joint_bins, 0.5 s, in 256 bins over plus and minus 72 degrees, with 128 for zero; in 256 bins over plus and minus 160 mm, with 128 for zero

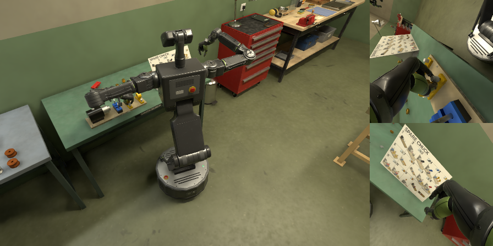R joints 97 85 -74 120 97 -73 7, 399 -319 1146, 0 -1 -100, 87 50 0, 14, tips 15 27 125, 15 67 125, 7 44 74, -10 40 66, -21 39 60. L joints 84 107 -117 126 112 -33 -94, 277 346 901, 34 5 -94, -15 99 0, 3, tips 16 -33 124, 16 -58 125, 7 -44 65, -10 -43 57, -22 -41 52. Torso joints 472. Base. Camera -1089 359 1980, 67 -23 -71, -33 -94 0

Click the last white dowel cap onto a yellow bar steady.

128 128 128 128 128 128 128 37 128 128 128 128 128 128 128 128 128 128 128 128 128 128 128 128 127 126 127 129 130 126 0 128 126 128 129 131 127 128 127 127 128 128 128 128 128 128 128 128 128 128
